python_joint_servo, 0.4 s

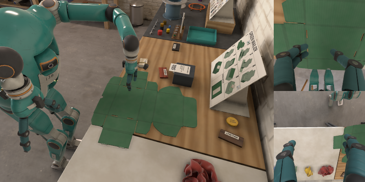R joints 35 103 10 116 113 -104 -48, 357 -386 259, 1 2 -100, 5 100 2, 126, tips 0 -75 146, 12 74 147, -12 74 147. L joints 102 41 -75 84 -91 87 -25, 535 57 80, 0 0 -100, 0 -100 0, 59, tips 0 39 145, 12 -38 146, -12 -38 146. Torso joints 431. Base. Camera 701 -667 742, -13 71 -70, 98 20 1
right.servo_j([0.611, 1.802, 0.180, 2.032, 1.976, -1.823, -0.832])
right.gripper.move(0.126)
right.move_thumb(0.000, -0.075, 0.146)
right.move_index(0.012, 0.074, 0.147)
right.move_middle(-0.012, 0.074, 0.147)
left.servo_j([1.780, 0.714, -1.303, 1.465, -1.586, 1.518, -0.439])
left.gripper.move(0.059)
left.move_thumb(0.000, 0.039, 0.145)
left.move_index(0.012, -0.038, 0.146)
left.move_middle(-0.012, -0.038, 0.146)
torso.move(0.431)
base.move(0.000, 0.000, 0.000)

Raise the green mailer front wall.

right.servo_j([0.769, 1.669, -0.040, 2.076, 1.868, -1.770, -0.679])
left.servo_j([1.767, 0.706, -1.309, 1.453, -1.588, 1.510, -0.446])
left.gripper.move(0.060)
torso.move(0.435)
